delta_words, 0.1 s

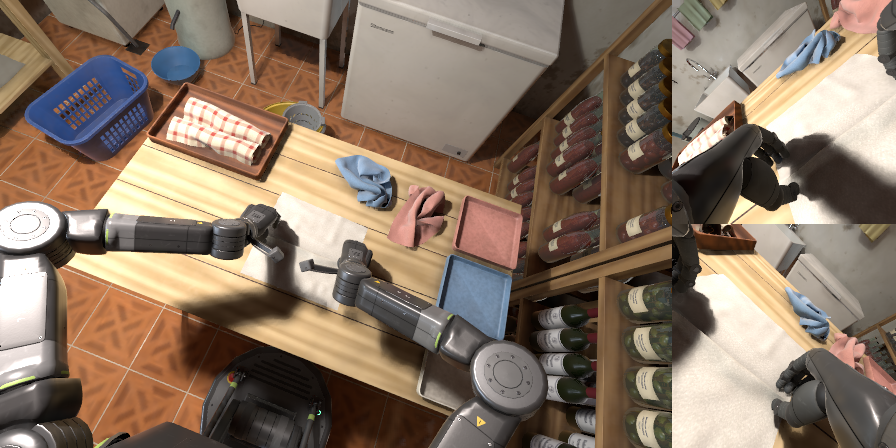R 105 842 233, -1 100 -3, 27 4 96, 15, tips 15 32 125, 21 61 126, 4 62 126, -13 63 122, -28 65 110. L -106 834 314, 0 100 1, -41 1 -91, 36, tips 15 -21 125, 21 -72 125, 4 -72 125, -12 -74 121, -28 -73 109. Base. Camera 858, 9 92 38, 100 -9 0

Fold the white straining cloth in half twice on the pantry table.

R down 2 tipaway 0 open 1t500500500i500500499m500500500r500500500l500500500 L right 4 down 4 away 8 tipnear 1 tipleft 1 close 8t500491498i500504499m500502499r500502500l500500500 B500500500
